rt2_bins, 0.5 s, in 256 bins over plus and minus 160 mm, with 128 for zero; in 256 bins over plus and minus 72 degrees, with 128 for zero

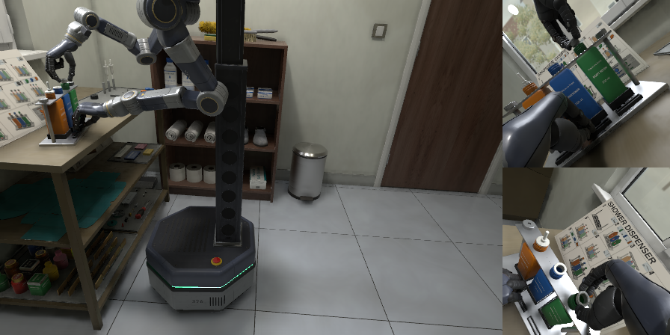R 509 -26 949, 1 1 -100, 82 57 2, 22, tips 15 28 124, 24 64 126, 6 65 125, -10 40 62, -21 39 56. L 438 51 790, 57 -2 -82, -82 2 -58, 0, tips 12 -48 121, 21 -48 125, 4 -53 127, -12 -47 121, -28 -49 110. Base. Camera -144 1173 1199, -5 -89 -45, -100 3 5

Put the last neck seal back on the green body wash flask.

0 129 128 125 128 128 128 237 128 128 128 128 128 128 128 128 128 128 128 128 128 128 128 128 128 128 128 128 128 255 128 128 128 128 128 128 128 128 128 128 128 128 128 128 128 128 128 128
